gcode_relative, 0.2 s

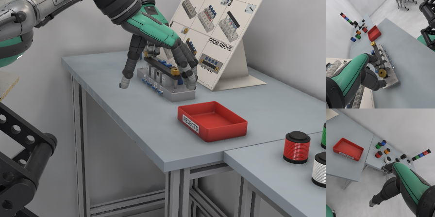R 410 -170 187, 0 0 -100, 99 17 0, 96, tips 15 -12 123, 21 106 124, 4 106 125, -13 107 122, -28 104 102. L 383 427 87, 0 0 -100, -44 90 0, 34, tips 15 -22 124, 24 -72 125, 6 -71 125, -10 -40 66, -22 -39 59. Camera 410 -1021 466, 1 93 -36, 100 -1 2

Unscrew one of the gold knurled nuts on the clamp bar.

T2 G91 G1 X-0.1 Y0.0 Z-0.4 A0.0 B-0.3 C-19.7 S34.3
